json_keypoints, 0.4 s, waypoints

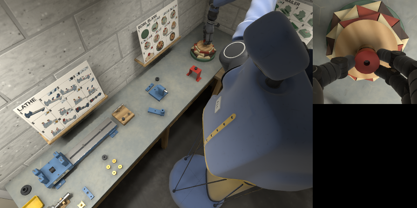R 53 -1009 994, 1 0 -100, -21 98 0, 31, tips 0 -26 175, 15 29 178, -15 26 177. Base. Camera 370 380 2106, 4 -53 -84, -100 -8 0
{"arm": {"points": [52.7, -1009.7, 1114.4, 58.7, -1034.2, 994.3, 48.0, -984.1, 994.5], "thumb": [0.0, -26.0, 175.3], "index": [15.2, 29.0, 178.2], "middle": [-15.2, 26.5, 177.2]}, "base": [0.0, 0.0, 0.000]}

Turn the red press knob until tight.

{"arm": {"points": [49.7, -1010.6, 1113.8, 39.5, -1024.9, 993.7, 59.9, -995.4, 993.8], "thumb": [0.0, -10.4, 169.7], "index": [15.2, 11.1, 173.0], "middle": [-15.2, 14.1, 173.7]}}
